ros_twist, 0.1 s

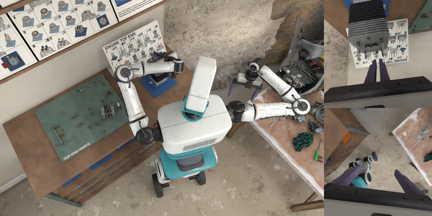R 196 -388 179, -18 10 -98, -50 -87 0, 128. L 567 60 279, 81 30 -50, -35 94 0, 11. Base. Camera -367 295 1465, 43 -14 -89, -27 -96 2

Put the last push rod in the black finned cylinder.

right_twist: {linear: {x: 0.000, y: 0.000, z: 0.000}, angular: {x: 0.00, y: 0.00, z: 0.00}}
right_gripper: {position: 0.128}
left_twist: {linear: {x: -0.008, y: 0.031, z: 0.119}, angular: {x: -0.09, y: -0.09, z: 0.00}}
left_gripper: {position: 0.011}
cmd_vel: {linear: {x: 0.000, y: 0.000}, angular: {z: 0.00}}
